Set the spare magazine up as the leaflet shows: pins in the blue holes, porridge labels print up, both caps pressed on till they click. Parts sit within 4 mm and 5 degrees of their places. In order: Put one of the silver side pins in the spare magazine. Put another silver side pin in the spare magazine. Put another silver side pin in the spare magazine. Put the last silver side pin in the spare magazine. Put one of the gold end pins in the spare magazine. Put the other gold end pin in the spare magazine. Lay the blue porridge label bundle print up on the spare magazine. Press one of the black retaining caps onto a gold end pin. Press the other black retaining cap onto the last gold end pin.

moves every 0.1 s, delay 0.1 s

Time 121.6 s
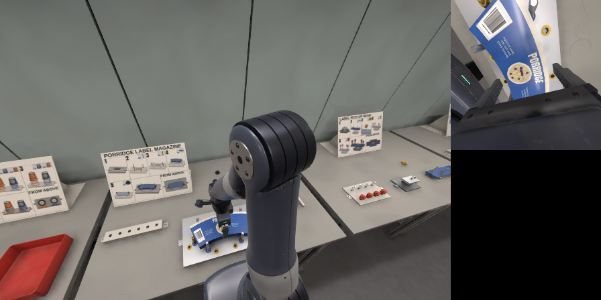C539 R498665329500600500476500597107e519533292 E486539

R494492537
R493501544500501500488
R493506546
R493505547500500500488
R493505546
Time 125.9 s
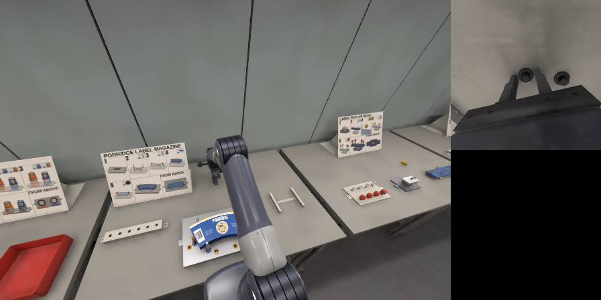C539 R487690405500600500476500597038e507576343 E486539

hold
hold
hold
hold
R501499499500500500515
R501499499500500500506
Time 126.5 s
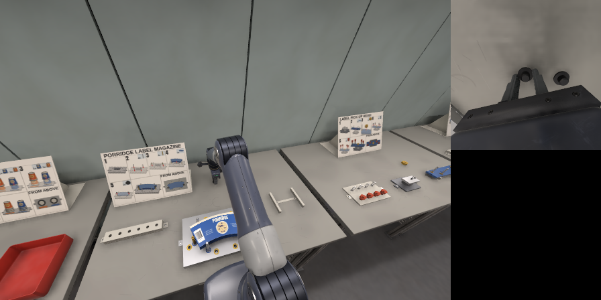C539 R487690405500600500476500597031e507577343 E486539

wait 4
R500499499
R500498499
R499497499
R499497499
hold
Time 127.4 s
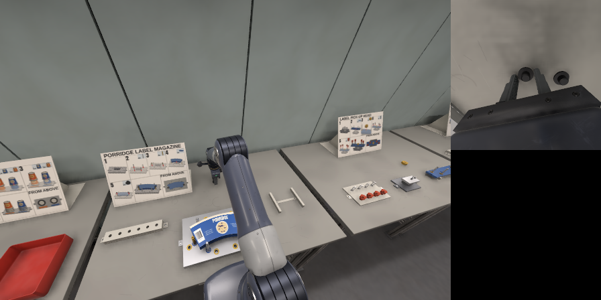C539 R487689405500600500476500597036e507576343 E486539

hold
R501499499
hold
hold
R500499499500500500464
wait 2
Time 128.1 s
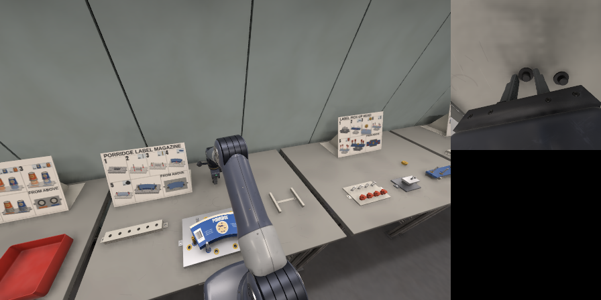C539 R486689405500600500476500597029e507576343 E486539

hold
hold
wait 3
R501493500
R501484499
R500472497
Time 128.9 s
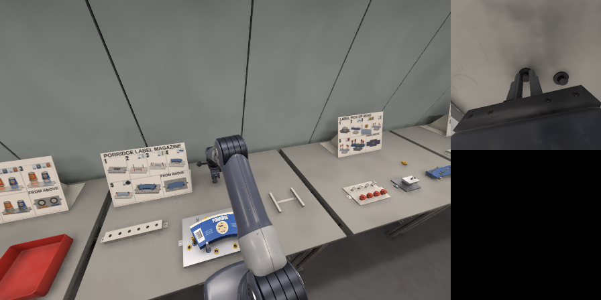C539 R486688405500600500476500597016e507576343 E486539

R499463492
R497463480
R495468467
R493473460
R493475458
